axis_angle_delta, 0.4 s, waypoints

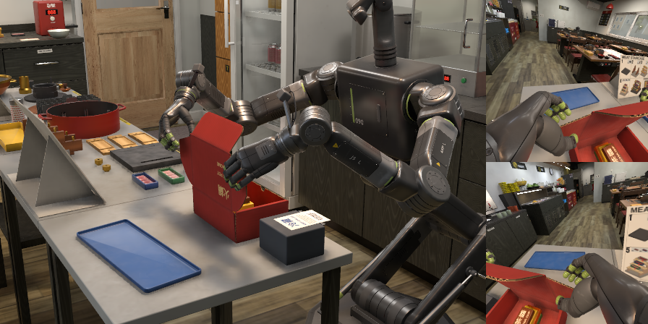R 637 -143 962, -2 71 -71, 100 1 -2, 36, tips 15 21 124, 21 72 125, 4 72 125, -13 73 121, -27 75 110. L 635 153 961, -1 -71 -71, -100 0 2, 36, tips 15 -21 124, 21 -73 125, 4 -72 125, -13 -73 122, -27 -75 110. Base. Camera 1339 1355 1443, -48 -82 -31, -86 51 -1

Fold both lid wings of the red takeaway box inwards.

right position: 0.0 -0.1 0.0; gripper: 2.0; thumb: 0.0 0.9 0.0; index: 0.0 -0.9 0.0; middle: 0.0 -0.7 0.0; ring: 0.0 -0.9 0.0; little: 0.0 -0.8 -0.1
left position: 0.0 0.0 0.0; rotation: -0.01 -0.79 0.61 0.2; gripper: 2.3; thumb: 0.0 -0.6 0.0; index: 0.0 0.7 0.0; middle: 0.0 0.9 0.0; ring: 0.0 1.1 0.0; little: 0.0 0.6 0.0
base: 0.0 0.0 0.0
